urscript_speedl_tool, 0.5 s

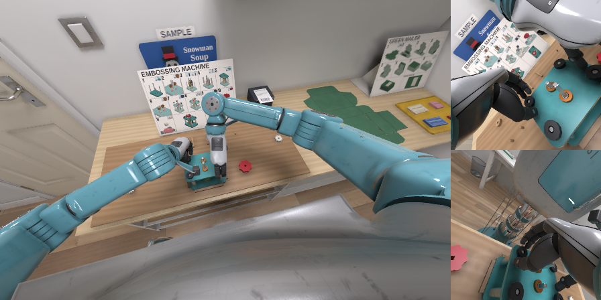R -16 491 236, 0 100 -6, -1 -6 -100, 32, tips 15 23 124, 24 70 125, 6 70 125. L -141 490 273, 0 100 5, -1 5 -100, 32, tips 15 -23 124, 24 -70 125, 6 -70 125. Base. Camera 623, 0 85 53, 100 0 0

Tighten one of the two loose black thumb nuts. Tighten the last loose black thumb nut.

speedl(in_tool([0.000, 0.000, 0.000, 0.00, 0.00, 0.02]), a=5) # right
rq_move(206) # right
set_thumb([0.000, 0.015, 0.000]) # right
set_index([0.000, -0.014, 0.000]) # right
set_middle([0.000, -0.015, 0.000]) # right
speedl(in_tool([0.000, 0.000, 0.001, 0.00, 0.00, 0.02]), a=5) # left
rq_move(204) # left
set_thumb([0.000, -0.014, 0.000]) # left
set_index([0.000, 0.012, 0.000]) # left
set_middle([0.000, 0.015, 0.000]) # left
set_base([0.000, 0.000, 0.000])
